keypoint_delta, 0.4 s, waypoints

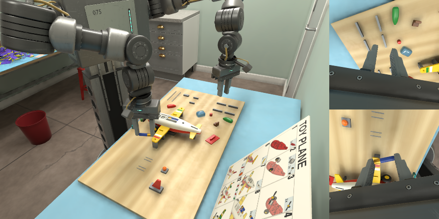R -89 459 540, -1 100 0, -99 -1 13, 42. L 229 445 765, 0 100 0, -86 0 -51, 27. Camera 1364, -3 56 82, 100 4 0

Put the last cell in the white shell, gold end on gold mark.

R580501590487500484517501514 L500500500
